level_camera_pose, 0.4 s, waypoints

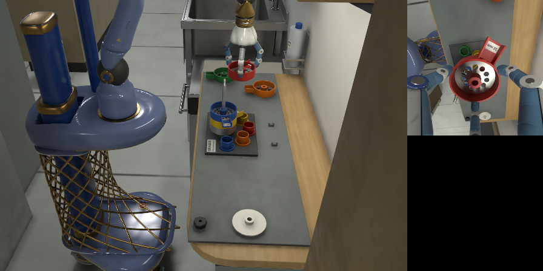R 135 625 1229, 1 100 0, 77 0 -64, 90, tips 0 -54 147, 46 26 146, -45 26 147. Base. Camera 1742, 0 60 80, 100 0 0
R534656557501600500577500436090t500500500i500500500m500500500 B500500500

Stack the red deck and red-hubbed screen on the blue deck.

R524644547500600500526499403076t500507500i486495499m513494499
